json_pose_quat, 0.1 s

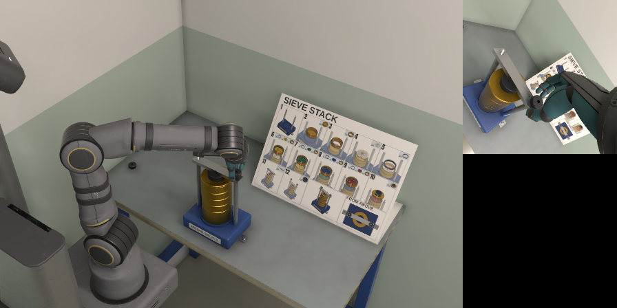R 373 -141 243, -1 0 -100, 95 30 -1, 35, tips 12 16 104, 17 64 105, 3 63 105. Base. Camera -506 -713 1207, 63 42 -65, 56 -83 1
{"arm": {"position": [0.373, -0.141, 0.243], "rotation": [0.005, -0.592, -0.806, 0.004], "gripper": 0.035, "thumb": [0.012, 0.016, 0.104], "index": [0.017, 0.064, 0.105], "middle": [0.003, 0.063, 0.105]}, "base": [0.000, 0.000, 0.000]}

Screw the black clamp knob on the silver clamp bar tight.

{"arm": {"position": [0.373, -0.143, 0.243], "rotation": [-0.001, -0.263, -0.965, 0.000], "gripper": 0.034, "index": [0.017, 0.062, 0.105], "middle": [0.003, 0.062, 0.105]}}
